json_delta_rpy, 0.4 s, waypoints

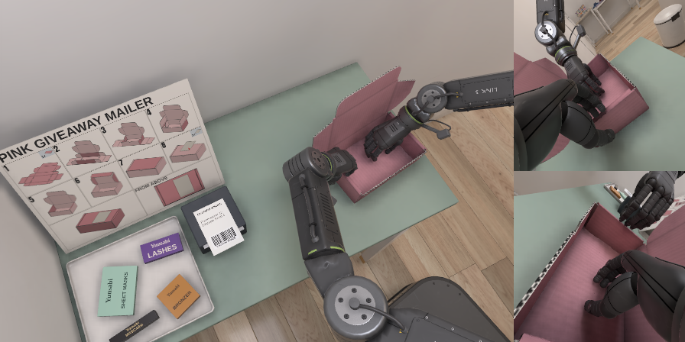R 571 -41 795, -4 2 -100, 20 98 2, 30, tips 12 19 105, 18 61 106, 3 61 106, -10 61 102, -23 62 92. L 571 117 856, 0 -12 -99, 3 99 -12, 29, tips 13 -18 104, 18 -60 105, 3 -60 105, -11 -60 102, -23 -62 92. Base. Camera 372 501 1738, 34 -24 -91, -58 -81 0

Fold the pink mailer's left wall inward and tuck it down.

{"right": {"position": {"x": -0.3, "y": 0.3, "z": -6.5}, "rotation": {"roll": 0.2, "pitch": 0.2, "yaw": 0.1}, "grip": 0.39, "thumb": {"thumb_x": -0.3, "thumb_y": -0.5, "thumb_z": 0.5}, "index": {"index_x": 0.0, "index_y": 0.1, "index_z": 0.0}, "middle": {"middle_x": 0.1, "middle_y": 2.6, "middle_z": 1.5}, "ring": {"ring_x": 0.0, "ring_y": -0.2, "ring_z": 0.0}, "little": {"little_x": 0.0, "little_y": -0.2, "little_z": 0.0}}, "left": {"position": {"x": 0.5, "y": 1.1, "z": -13.9}, "rotation": {"roll": 0.6, "pitch": 0.2, "yaw": 0.0}, "grip": 0.37, "thumb": {"thumb_x": -0.1, "thumb_y": -0.1, "thumb_z": 0.0}, "index": {"index_x": -0.2, "index_y": -1.1, "index_z": 0.2}, "middle": {"middle_x": 0.1, "middle_y": -1.8, "middle_z": 0.8}, "ring": {"ring_x": 0.0, "ring_y": -0.1, "ring_z": 0.0}, "little": {"little_x": 0.0, "little_y": 0.2, "little_z": 0.0}}}
